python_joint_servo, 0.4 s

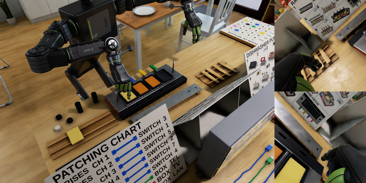R joints 103 48 -102 120 59 -90 83, 477 -218 108, -5 -18 -98, 97 -24 0, 62, tips 15 -6 125, 15 99 126, 6 43 74, -10 40 66, -21 39 59. L joints 91 65 -75 97 86 -69 10, 533 308 174, 0 0 -100, -92 40 0, 88, tips 15 5 124, 24 -98 125, 6 -99 125, -10 -40 66, -21 -39 59. Torso joints 405. Base. Camera 980 -653 767, -48 51 -71, 76 65 -5
right.servo_j([1.805, 0.833, -1.780, 2.088, 1.030, -1.577, 1.450])
right.gripper.move(0.062)
right.move_thumb(0.015, -0.006, 0.125)
right.move_index(0.015, 0.099, 0.126)
right.move_middle(0.006, 0.043, 0.074)
right.move_ring(-0.010, 0.040, 0.066)
right.move_little(-0.021, 0.039, 0.059)
left.servo_j([1.591, 1.132, -1.314, 1.696, 1.508, -1.200, 0.169])
left.gripper.move(0.088)
left.move_thumb(0.015, 0.005, 0.124)
left.move_index(0.024, -0.098, 0.125)
left.move_middle(0.006, -0.099, 0.125)
left.move_ring(-0.010, -0.040, 0.066)
left.move_little(-0.021, -0.039, 0.059)
torso.move(0.405)
base.move(0.000, 0.000, 0.000)

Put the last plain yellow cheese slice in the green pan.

right.servo_j([1.798, 1.122, -1.785, 2.147, 0.989, -1.446, 1.280])
right.move_index(0.015, 0.100, 0.126)
right.move_ring(-0.010, 0.040, 0.065)
left.servo_j([1.590, 1.131, -1.315, 1.694, 1.507, -1.199, 0.169])
left.move_index(0.024, -0.098, 0.126)
left.move_middle(0.006, -0.098, 0.125)
left.move_little(-0.022, -0.039, 0.059)
